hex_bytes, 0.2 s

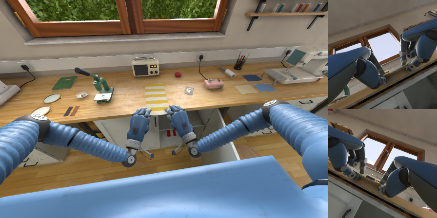R 27 584 529, -40 34 85, -14 -94 31, 0, tips 26 57 199, 30 87 201, 11 70 120, -19 65 106. L -105 584 511, 18 34 92, -6 94 -33, 1, tips 27 -56 198, 29 -96 200, 11 -70 120, -18 -65 107. Head -8 46. Camera 1414, 0 72 69, 100 0 0

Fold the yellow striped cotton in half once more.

7FA8087FA800800800FFF8018127FC7FB818803800800800800800800800800800800800800FFF8017E1800800829801800800800800800800800800
